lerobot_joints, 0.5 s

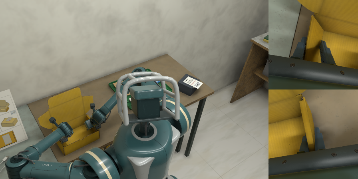R joints 95 16 -120 105 -126 69 -70, 479 -50 23, 50 -7 -86, -13 -99 1, 9. L joints 83 43 -102 112 -134 66 -105, 508 145 47, 53 -5 -85, -13 -99 -2, 34. Torso joints 378. Base. Camera -440 546 1274, 53 -53 -66, -68 -73 5
{"right_j1.pos": 94.5, "right_j2.pos": 16.0, "right_j3.pos": -119.9, "right_j4.pos": 105.2, "right_j5.pos": -125.6, "right_j6.pos": 68.8, "right_j7.pos": -69.6, "right_grip.pos": 8, "left_j1.pos": 82.5, "left_j2.pos": 42.7, "left_j3.pos": -102.3, "left_j4.pos": 112.3, "left_j5.pos": -134.2, "left_j6.pos": 65.8, "left_j7.pos": -105.1, "left_grip.pos": 31, "t1.pos": 378.5, "forward.pos": 0.0, "left.pos": 0.0, "turn_left.pos": 0.0}

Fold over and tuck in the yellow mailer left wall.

{"right_j1.pos": 93.6, "right_j2.pos": 15.0, "right_j3.pos": -121.4, "right_j4.pos": 105.2, "right_j5.pos": -129.8, "right_j6.pos": 69.6, "right_j7.pos": -66.6, "right_grip.pos": 0, "left_j1.pos": 82.1, "left_j2.pos": 41.3, "left_j3.pos": -104.2, "left_j4.pos": 111.0, "left_j5.pos": -136.4, "left_j6.pos": 68.2, "left_j7.pos": -105.7, "left_grip.pos": 18, "t1.pos": 377.4, "forward.pos": 0.0, "left.pos": 0.0, "turn_left.pos": 0.0}
